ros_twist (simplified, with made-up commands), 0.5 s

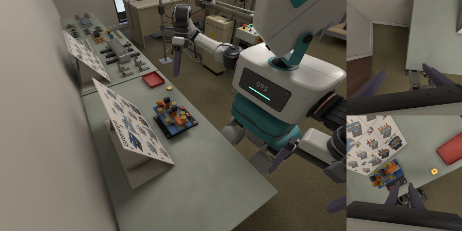R 317 -350 195, 28 18 -94, -62 -71 -32, 30. L 345 293 207, 0 0 -100, 23 -97 0, 128. Base. Camera 684 266 651, -32 -60 -73, -85 52 -5

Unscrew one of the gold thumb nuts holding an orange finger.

right_twist: {linear: {x: 0.032, y: 0.019, z: -0.005}, angular: {x: 0.17, y: 0.12, z: -0.18}}
right_gripper: {position: 0.030}
left_twist: {linear: {x: 0.000, y: 0.000, z: 0.000}, angular: {x: 0.00, y: 0.00, z: 0.00}}
left_gripper: {position: 0.128}
cmd_vel: {linear: {x: 0.000, y: 0.000}, angular: {z: 0.000}}
